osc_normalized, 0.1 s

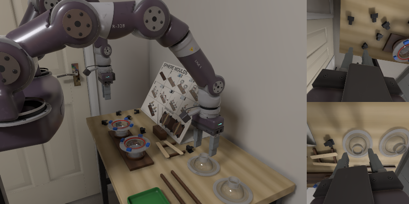R 568 -191 80, 0 1 -100, 20 -98 -1, 56. L 349 323 133, -1 0 -100, 5 -100 0, 28. Base. Camera 161 -704 483, 37 86 -35, 92 -40 -1

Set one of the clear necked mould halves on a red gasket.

[0.001, 0.000, -0.056, -0.009, 0.012, 0.000, -0.19, 0.000, 0.000, 0.000, 0.000, 0.000, 0.000, 0.40, 0.000, 0.000, 0.000]
